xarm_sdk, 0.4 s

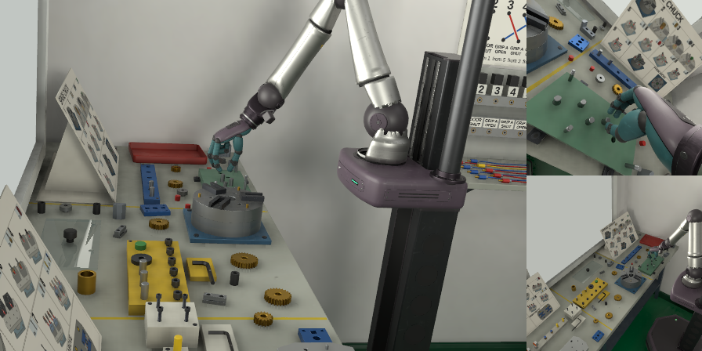R 435 -186 66, 1 0 -100, 100 1 1, 15, tips 15 32 124, 24 62 125, 6 62 125, -10 40 60, -22 40 55. Base. Camera 830 1627 631, -26 -92 -30, -97 23 11
arm.set_servo_cartesian([434.8, -186.1, 65.6, 179.6, -0.1, 90.3])
arm.set_gripper_position(136)
arm.move_thumb(15.4, 32.0, 124.2)
arm.move_index(23.7, 62.2, 124.8)
arm.move_middle(5.9, 62.4, 125.2)
arm.move_ring(-10.0, 40.4, 60.4)
arm.move_little(-21.7, 40.1, 55.0)
base.move(0.0, 0.0, 0.0)

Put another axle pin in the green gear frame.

arm.set_servo_cartesian([435.1, -186.6, 67.9, 179.9, -0.1, 90.2])
arm.set_gripper_position(151)
arm.move_thumb(15.5, 31.2, 124.4)
arm.move_index(23.7, 62.6, 125.3)
arm.move_middle(5.9, 62.9, 125.7)
arm.move_ring(-10.0, 40.4, 64.9)
arm.move_little(-21.7, 39.9, 57.8)
